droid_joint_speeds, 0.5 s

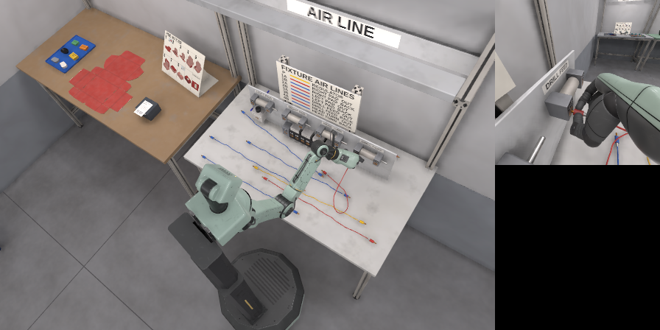R joints -4 30 95 -33 -88 85, 778 -57 185, 56 10 -82, 18 -98 0, 0, tips 20 42 128, 24 67 131, 8 54 75, -14 52 67. Torso joints 698. Base. Camera -129 -599 1925, 24 46 -86, 73 -67 -15

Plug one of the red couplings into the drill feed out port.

[0.00, 0.02, -0.04, 0.00, 0.01, 0.01, 1.00, 0.000, 0.000, 0.000, 0.000, 0.000, 0.000, 0.000, 0.000, 0.000, 0.000, 0.000, 0.000, 0.000, 0.000, 0.000, 0.000]
